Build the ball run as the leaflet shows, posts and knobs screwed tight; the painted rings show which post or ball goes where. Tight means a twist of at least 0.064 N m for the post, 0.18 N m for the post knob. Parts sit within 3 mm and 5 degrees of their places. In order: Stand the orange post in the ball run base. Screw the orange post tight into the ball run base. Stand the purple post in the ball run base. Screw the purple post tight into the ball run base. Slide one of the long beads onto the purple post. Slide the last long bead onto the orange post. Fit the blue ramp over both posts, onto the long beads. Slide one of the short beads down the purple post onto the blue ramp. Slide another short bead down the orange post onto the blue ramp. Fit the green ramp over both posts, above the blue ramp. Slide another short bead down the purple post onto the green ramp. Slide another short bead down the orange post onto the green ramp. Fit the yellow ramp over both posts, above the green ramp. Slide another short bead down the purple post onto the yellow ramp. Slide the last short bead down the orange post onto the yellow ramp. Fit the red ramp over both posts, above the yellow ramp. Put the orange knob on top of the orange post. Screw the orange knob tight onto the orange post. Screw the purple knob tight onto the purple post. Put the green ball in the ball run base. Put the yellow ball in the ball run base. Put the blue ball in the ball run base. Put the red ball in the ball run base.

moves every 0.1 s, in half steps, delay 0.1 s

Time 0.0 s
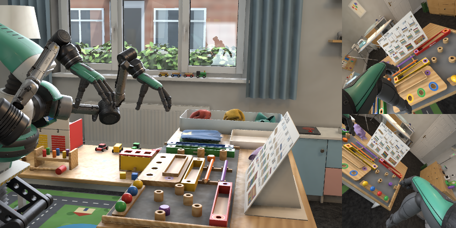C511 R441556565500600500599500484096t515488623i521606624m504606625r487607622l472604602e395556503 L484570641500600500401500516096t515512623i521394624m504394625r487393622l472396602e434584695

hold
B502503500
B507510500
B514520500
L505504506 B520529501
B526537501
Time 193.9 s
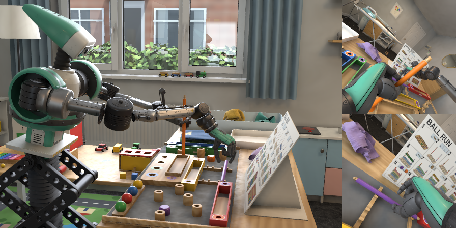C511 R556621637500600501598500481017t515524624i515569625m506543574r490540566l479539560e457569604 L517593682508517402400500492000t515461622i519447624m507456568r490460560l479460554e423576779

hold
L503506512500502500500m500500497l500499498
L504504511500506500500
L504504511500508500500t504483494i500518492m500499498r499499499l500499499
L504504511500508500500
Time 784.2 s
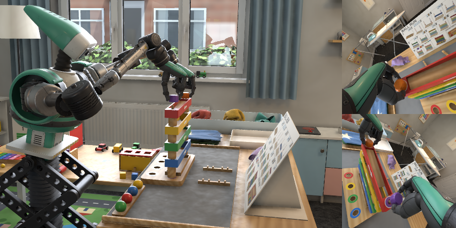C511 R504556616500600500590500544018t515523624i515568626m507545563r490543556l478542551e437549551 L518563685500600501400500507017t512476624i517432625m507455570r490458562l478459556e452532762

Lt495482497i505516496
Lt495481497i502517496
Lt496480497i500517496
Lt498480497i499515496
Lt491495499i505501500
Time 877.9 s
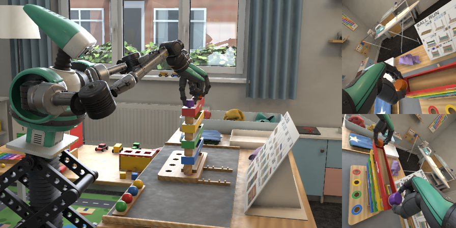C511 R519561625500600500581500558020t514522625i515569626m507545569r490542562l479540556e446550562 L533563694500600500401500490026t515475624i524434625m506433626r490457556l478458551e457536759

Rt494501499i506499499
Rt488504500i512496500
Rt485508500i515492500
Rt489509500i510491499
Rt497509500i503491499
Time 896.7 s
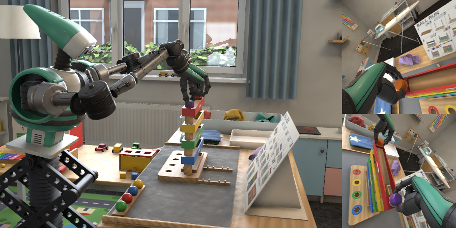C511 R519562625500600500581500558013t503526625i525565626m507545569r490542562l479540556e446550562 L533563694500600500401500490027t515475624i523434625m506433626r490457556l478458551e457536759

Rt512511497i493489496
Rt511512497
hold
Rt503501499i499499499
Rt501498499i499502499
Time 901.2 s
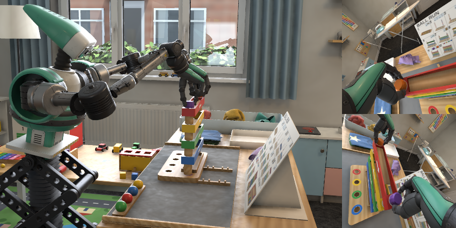C511 R519562625500600500581500558019t513522624i515568626m507545569r490542562l479540556e446551562 L533563694500600500401500490027t515475624i523434625m506433626r490457556l478458551e457536759

Rt493501500i508499500
Rt487505500i513495500
Rt485509500i514492500
Rt491509500i509491500
Rt499509500i502491499
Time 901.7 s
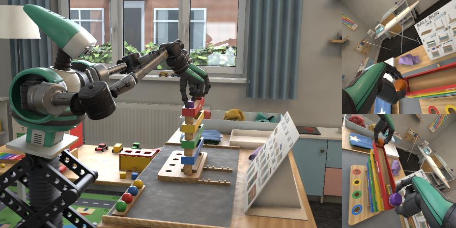C511 R519562625500600500581500558015t501525624i528566626m507545569r490542562l479540556e446551562 L533563694500600500401500490027t515475624i523434625m506433626r490457556l478458551e457536759

Rt506510499i495489497
Rt509511499i493488497
Rt510508500i493490497
Ri493490497
Rt511508499
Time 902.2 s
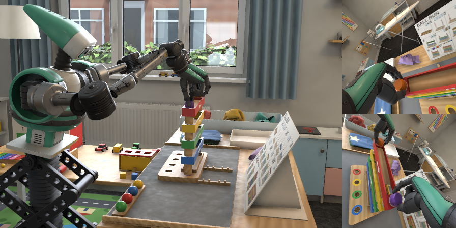C511 R519562625500600500581500558009t499530624i531562626m507545569r490542562l479540556e446551562 L533563694500600500401500490027t515475624i523434625m506433626r490457556l478458551e457536759

Rt511508499i493490497
Rt511508498i493490496
Rt511509498i493490496
Rt510510498i493489496
Rt510511498i494489496 Li499515495
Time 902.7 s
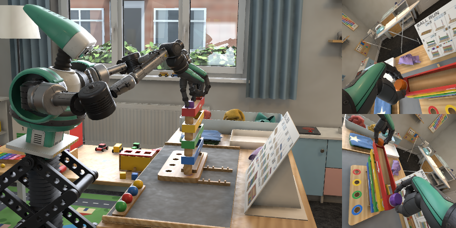C511 R519562626500600500581500558015t505525624i523566626m507545569r490542562l479540556e446551562 L533563694500600500401500490027t515475624i523434625m506433626r490457556l478458551e457536759

Rt509511498
Rt503501499i499498499
Rt501498499i500501499
Ri501501499
Rt497501500i504499499
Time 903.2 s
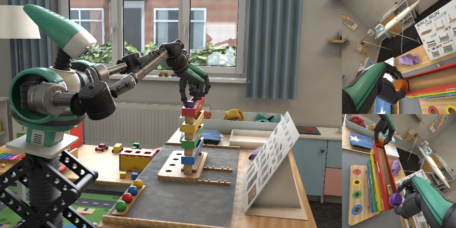C511 R519562625500600500581500558019t508523624i521569626m507545569r490542562l479540556e446551562 L533563694500600500401500490026t515475624i524434625m506433626r490457556l478458551e457536759

Rt493504500i508496500
Rt490507500i510493500
Rt492507500i508493500
Rt498507500i502492499
Rt504509500i496490498
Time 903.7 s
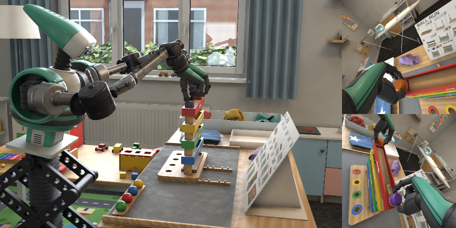C511 R519562625500600500581500558010t497529624i533563626m507545569r490542562l479540556e446551562 L533563694500600500401500490026t515475624i524434625m506433626r490457556l478458551e457536759

Rt508511499i492488497
Rt510508500i492490498
hold
Rt510508500
Rt510508500i495489497
hold
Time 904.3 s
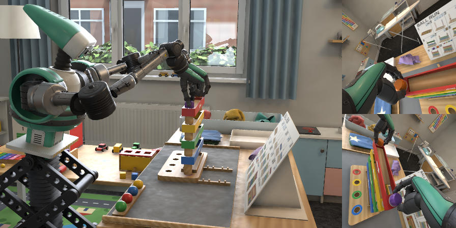C511 R519562625500600500581500558009t499530624i529563627m507545569r490542562l479540556e446551562 L533563694500600500401500490026t515475624i524434625m506433626r490457556l478458551e457536759

hold
Rt510508499i495490496
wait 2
Rt508510499i496488496
Rt505505500i498493498
Rt501500500i501498499
Rt500498500i502500499
Rt503496500i499502499
Rt508494501i493504500
Rt513494501i488504500
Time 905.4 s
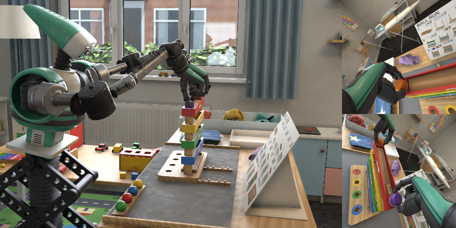C511 R519562625500600500581500558012t499527623i530565625m507545569r490542562l479540556e446551562 L533563694500600500401500490026t515475624i524434625m506433626r490457556l478458551e457536759

Rt513496500i488503500
Rt499501500i501500500
Rt503502500i498501500m500499504r500499503l500499502
Rt504502500i497501499m500499505r500499504l500499504
Rt507500500i496501500
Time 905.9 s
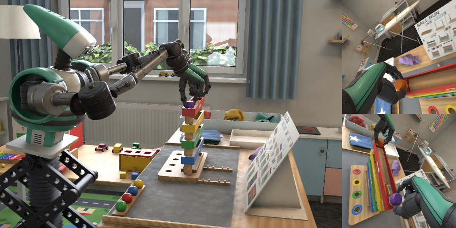C511 R519562625500600500581500558020t510522625i519570626m507544572r490541564l479540557e446551562 L533563694500600500401500490026t515475624i524434625m506433626r490457556l478458551e457536759

Rt505495500i497506500 Lt502472491
Rt503494500i499506500
Rt500495500
Rt499498500
Rt499500500
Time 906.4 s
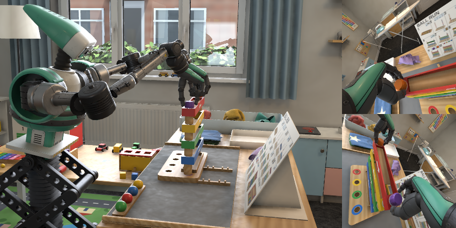C511 R519562625500600500581500558029t516516625i515577625m507544574r490541566l479539560e446551562 L533563694500600500401500490027t515475624i524435625m506433626r490457556l478458551e457536759

Rt499501500
R503506502
R503508502
R504508501
hold
hold
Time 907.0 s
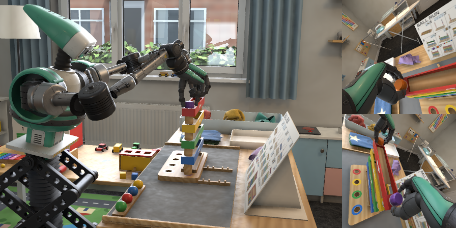C511 R519563625500600500581500558028t515517625i515577625m507544574r490541566l479539560e446551561 L533563694500600500401500490026t515475624i524435625m506433626r490457556l478458551e457536759

hold
hold
hold
R502502504
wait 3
Rt500505500i500495500
hold
Rt500505500i500495500
Rt500505500i500495500
Rt500500499i500495500
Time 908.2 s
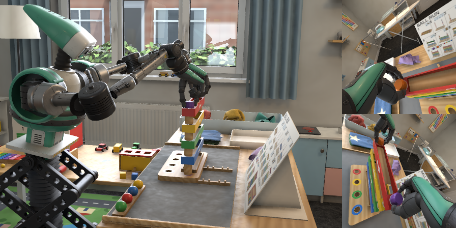C511 R519563625500600500581500558021t515521625i515572625m507543574r490541566l479539560e446551561 L533563694500600500401500490026t515475624i524435625m506433626r490457556l478458551e457536759

Rt500499500i500495500
Rt500504499i500497499
Rt501517497i502487497m500500498r500500498l500500498
R503502502t502527493i504477492m500500497r500500497
Rt502531490i504472489m500500497l500500497 Lt503471490
Ri504472489m500500497r500500497
Ri505472489m500500497r500500497l501500498
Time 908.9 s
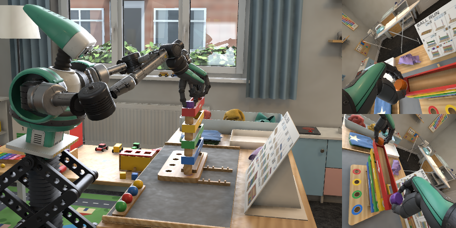C511 R519563626500600500581500558017t515524624i515567625m507544571r490541563l479540557e446551561 L533563694500600500401500490026t516475624i524435625m506433626r490457556l478458551e457536759

Rt503530490m500500497l501501498
Rm500500497r500500497l500500498
hold
Rm500500497r500501497l500500498
hold
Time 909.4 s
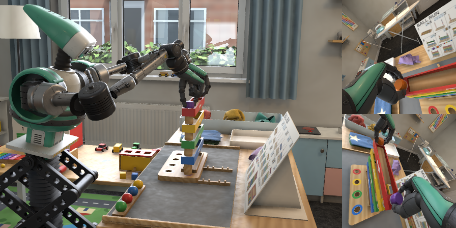C511 R519563625500600500581500558016t515524624i515567625m507544567r490541559l479540554e446551561 L533563694500600500401500490026t516475624i524434625m506433626r490457556l478458551e457536759

Rm500500497r500501498l500501498
hold
hold
Rm500501499r499501499l500501499
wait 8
R503502502500506500500
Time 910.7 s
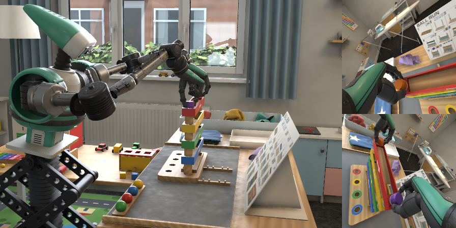C511 R519563625500600500581500558017t515524624i515567625m507545563r489542556l478542551e446551561 L533563694500600500401500490026t516475624i524435625m506433626r490457556l478458551e457536759

R503502502500512500500
R505502504500514500500
R505500504500514500500
R505500504500514500500
R506500502500514500500
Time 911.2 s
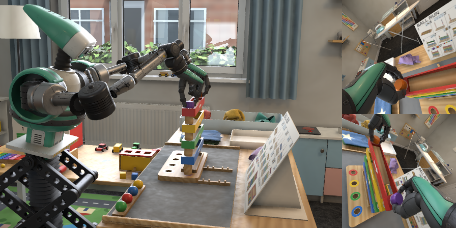C511 R519563626500600500586500550017t513524624i515567625m507545563r489542556l478542551e446551561 L533563694500600500401500490026t516475624i524434625m506433626r490457556l478458551e457536759

R504500501500514500500
R504502501500514500500
R504502501500516500500
R503502500500516500500t507531489r500501500
R503502500498516499500
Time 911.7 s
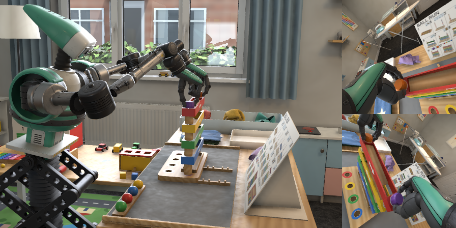C511 R519563626500600500593500538017t512524624i516567625m507545563r489542556l478542551e446550561 L533563694500600500401500490026t516475624i524434625m506433626r490457556l478458551e457536759

R504500501498514499500
R504500501500514500500t508530490i504473490
R504500501500514500500
R504500501500512500500
R504502505500508500500t508530490i500472489
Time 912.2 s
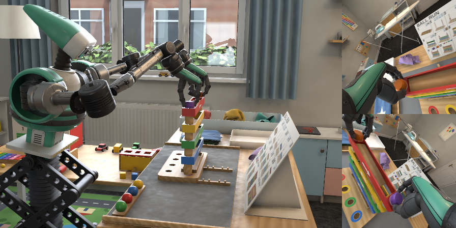C511 R519563625501600500597499526016t513524624i520567625m507545563r490543556l478542551e446549562 L533563694500600500401500490026t516475624i524435625m506433626r490457556l478458551e457536759

hold
R503500502500504500500t509531489
R503500502500506500500
R503500502500506500500t510531489i502473489
R503500502499506502500
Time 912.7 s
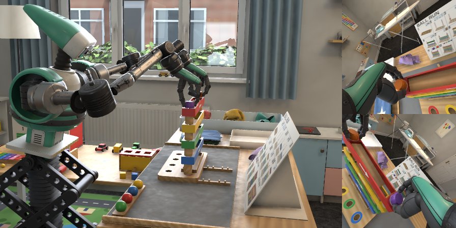C511 R519563625501600500598499522017t513524624i518567625m507545563r490543556l478542551e447549562 L533563694500600500401500490026t516475624i524435625m506433626r490457556l478458551e457536759

R503500502499506502500
R504500501500506500500
R503500502500506500500
R503500502500506500500
R503500502500506500500
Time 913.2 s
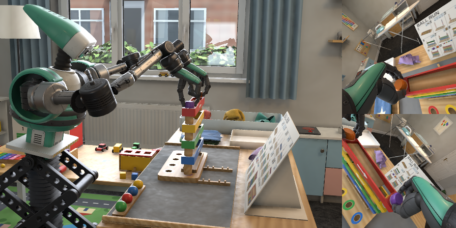C511 R519563625500600500598500517017t515524624i515567625m507545563r490543556l478542551e447548563 L533563694500600500401500490026t516475624i524435625m506433626r490457556l478458551e457536759

R503500502500506500500
R503500502500506500500
R503500502500506500500
R503500502500506500500
R503500502500506500500
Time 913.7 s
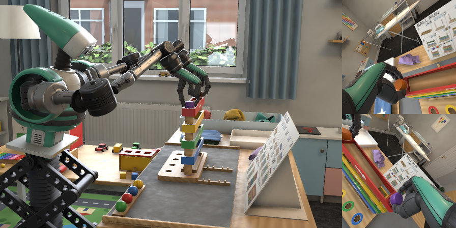C511 R519563625500600500599500513017t515524624i515567625m507545563r490543556l478542551e447548563 L533563694500600500401500490026t516475624i524435625m506433626r490457556l478458551e457536759

R503500502500506500500e490492487
R503500502500506500500
R503500502500506500500t510531489i504474490
R503502502500506500500
R503500502499506502500
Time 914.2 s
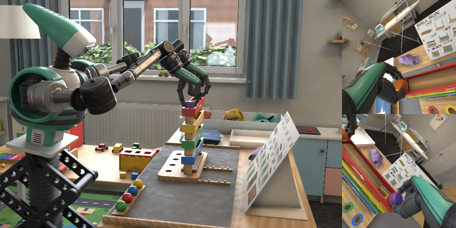C511 R519563625501600500600499509017t514524624i516567625m507545563r490543556l478542551e447547563 L533563694500600500401500490026t516475624i524435625m506433626r490457556l478458551e457536759

R505500504499506502500
R505500504500506500500
R503502502500510500500
R503502502500512500500
R503502502500512500500
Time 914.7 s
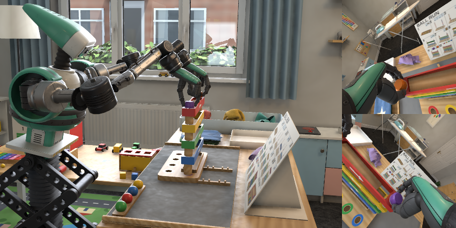C511 R519563625500600500600500504017t515524624i517567625m507545563r490543556l478542551e447547564 L533563694500600500401500490026t516475624i524435625m506433626r490457556l478458551e457536759

R505502504500508500500
R505502504500506500500
R505502504500506500500
R505502504499506502500t511532489i502473490
R503502502500498500500
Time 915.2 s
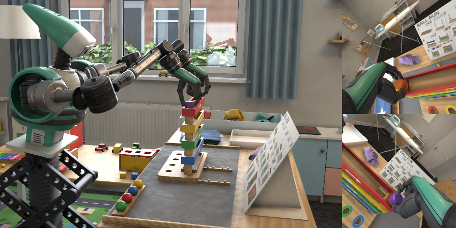C511 R519563625501600500600500497017t515524624i517567625m507545563r490543556l478542551e448546565 L533563694500600500401500490026t516475624i524435625m506433626r490457556l478458551e457536759

hold
R503502502500500500500
hold
hold
hold
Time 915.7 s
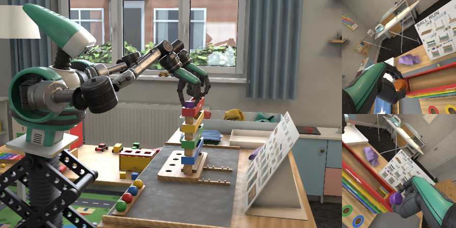C511 R519563625501600500600500498017t516524625i516567625m507545563r490543556l478542551e448546564 L533563694500600500401500490026t516475624i524435625m506433626r490457556l478458551e457536759

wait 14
L503504502500506500500
L503504502500512500500
L503504502500514500500
L502504501500514500500
L502504501499514502500
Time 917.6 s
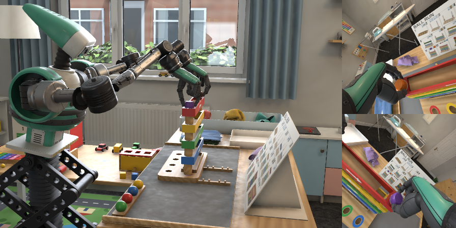C511 R519563625501600500600499498017t516524625i516567625m507545563r490543556l478542551e448546564 L533563694501600500400501497026t518475624i524434625m506434626r490457556l478458551e456536759

Rt508531488i503474490 L502504501499514502500
L502504501500512500500t498471490
L502504501500508500500
R504502501 L502504501499506502500
L502504501499506502500
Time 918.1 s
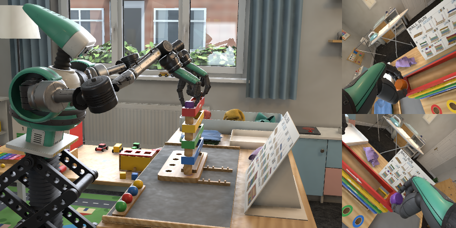C511 R519563625501600500600499498017t517524624i515567625m507545563r490543556l478542551e448546564 L533563694500600500400500507026t519475624i524434625m506434626r490457556l478458551e455537761

R503502502500500500500 L503504502500498500500
Lt495471490
hold
hold
hold
hold
Rt506531489i505474490 Lt494471490
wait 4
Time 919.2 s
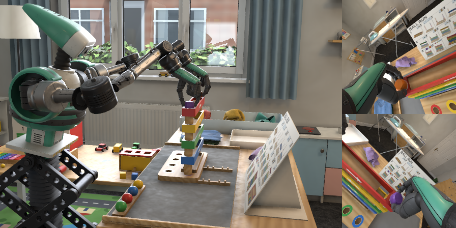C511 R519563625501600500600499499017t518524624i517567625m507545563r490543556l478542551e447546564 L533563694500600500400500505026t518475624i524434625m506434626r490457556l478458551e456537761

Lt493471490
hold
hold
hold
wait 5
R504502505500504500500
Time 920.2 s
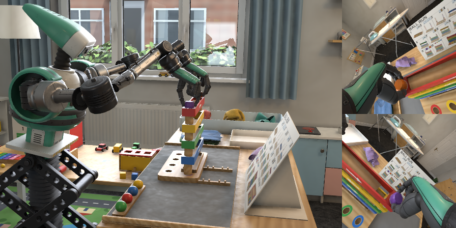C511 R519563625501600500600499499017t518524624i517567625m507545563r490543556l478542551e448546564 L533563694500600500400500505026t517475624i524434625m506434626r490457556l478458551e456537760

R505502504500508500500 Lt493471489
R503502502499510502500
R503502502499510502500
R505502504500510500500
R503502502500510500500
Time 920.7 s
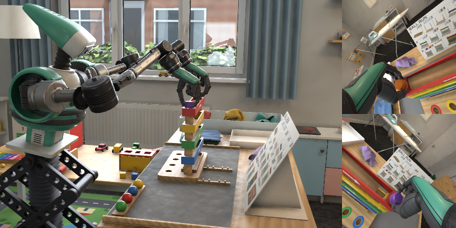C511 R519563625501600500600499492016t516524624i517567625m507545563r490543556l478542551e448546565 L533563694500600500400500505026t517475624i524434625m506434626r490457556l478458551e456537760

R503502502499510502500
Ri502472489
R505502504500504500500
R503502502500500500500i504474490 L503504502500500500500
hold
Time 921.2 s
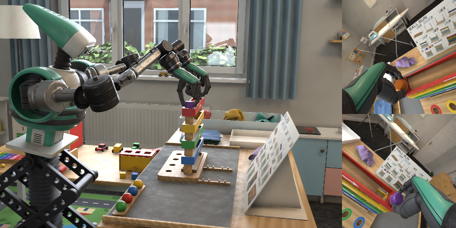C511 R519563625501600500599499488016t515524624i515567625m507545563r490543556l478542551e448546566 L533563694500600500400500505026t516475624i524434625m506434626r490457556l478458551e456537760

hold
Ri502472489
hold
Ri505474491
hold
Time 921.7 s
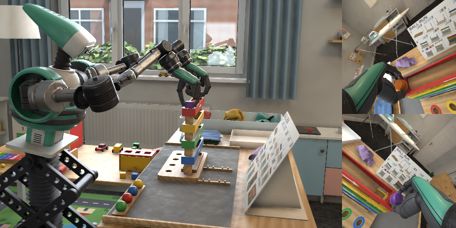C511 R519563625501600500599499488016t516524624i515567625m507545563r490543556l478542551e448546566 L533563694500600500400500504026t516476624i524435625m506434626r490457556l478458551e456537760

hold
Ri501472489
hold
hold
Ri505474491
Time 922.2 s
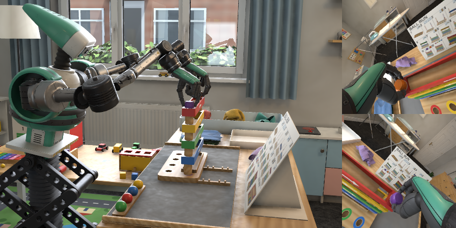C511 R519563625501600500599499488016t516525624i515567625m507545563r490543556l478542551e448546566 L533563694500600500400500505026t515475624i524435625m506433626r490457556l478458551e456537760

hold
Rt507530489i505473490
hold
Rt505530489i501472489
hold
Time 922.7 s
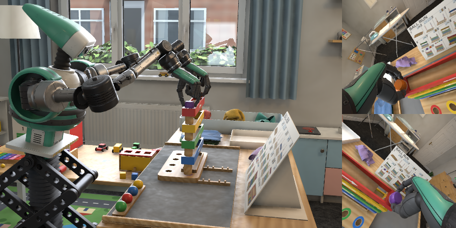C511 R519563624501600500599499487016t519525624i521567626m507545563r490543556l478542551e448546566 L533563694500600501400500504026t515475624i524435625m506433626r490457556l478458551e456537760

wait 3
Rt504523493i501478492
Rt502508498i500492498
Rt500499500i500501500
Ri501501500
Rt501499500i501502500
Rt501498500i501502500
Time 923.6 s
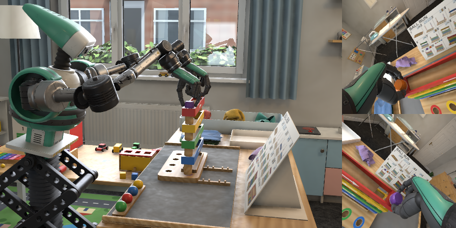C511 R519563625501600500599499488020t517522624i518570626m507545563r490543556l478542551e448546566 L533563694500600501400500504026t515475624i524435625m506433626r490457556l478458551e456537760

Rt500494500i500505500m500500502r500499501l500499501
Rt499490500i499510500m500499506r500500503l501498503
Rt499490500i498510500r500499504l500498505
Rt499494500i498507500m499500506r501497505
Rt499498500i498503500m499500506r500498505
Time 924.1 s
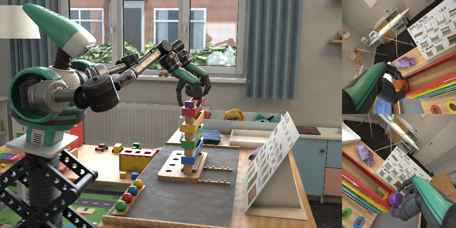C511 R519563625501600500599499488035t516512624i517581626m507544568r490542560l478539555e449546566 L533563694500600501400500504026t515475624i524435625m506433626r490457556l478458551e456537760

Rr500499505l500500502
Rm500500503r500500502
Rr500500502l501500502
hold
Rl500500502
Rr500500501
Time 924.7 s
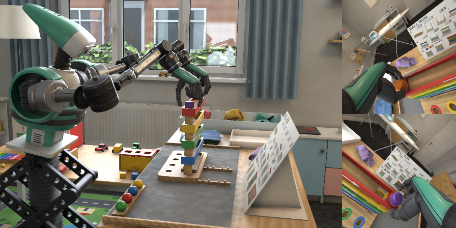C511 R519563625501600500599499488037t515511624i515582626m506544574r490540566l479539559e448546566 L533563694500600501400500504026t515475624i524435625m506433626r490457556l478458551e456537760

R503500502500496500500l500500501
R503498502500490500500
R505494504500484500500
R505492504499478502500
R503490502499472502500
R503488502500470500500
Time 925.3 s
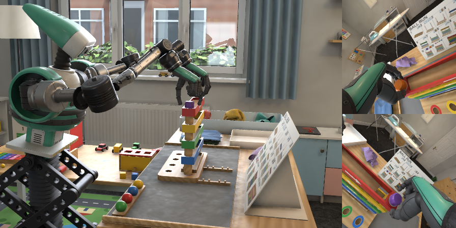C511 R519561625500600500600500499037t515511624i515582626m506544574r490540566l479539560e448546565 L533563694500600501400500504026t515475624i524435625m506433626r490457556l478458551e456537760

R503488502500470500500
R503488502500470500500
R503488502500472500500
R503488502502474501500
R505492504500480503500
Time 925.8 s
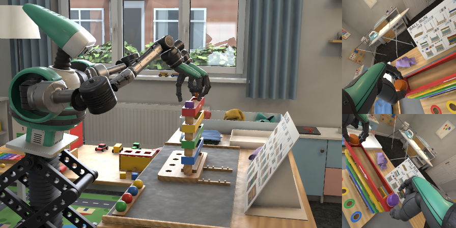C511 R519557625500600500596500528037t515511624i515582626m506544574r490540566l479539560e447547563 L533563694500600501400500504026t515475624i524435625m506433626r490457556l478458551e456537760

R505494504499488502500
R505498504500494500500
hold
hold
hold
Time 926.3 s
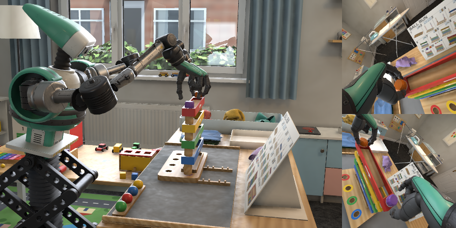C511 R519556625500600500593500536037t515511624i515582626m506544574r490540566l479539560e447547563 L533563694500600501400500504026t515475624i524435625m506433626r490457556l478458551e456537760

Rt500499500i500501500m500500501
Rt500495501i502507501m500501512
Rt500486501i505516500m499509532
Rt500481499i505517499m499538546
Rt500483498i506515498m501559536
Rm501543517
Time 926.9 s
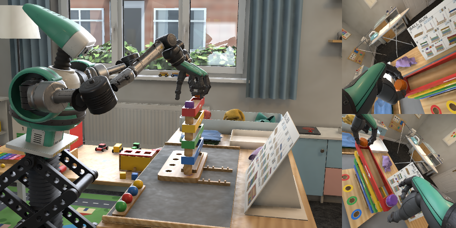C511 R519556625500600500593500536084t515492624i521602625m505579623r490540566l479539560e447547563 L533563694500600501400500504026t515475624i524435625m506433626r490457556l478458551e456537760

Rm501525501
Rm500511499
hold
hold
hold
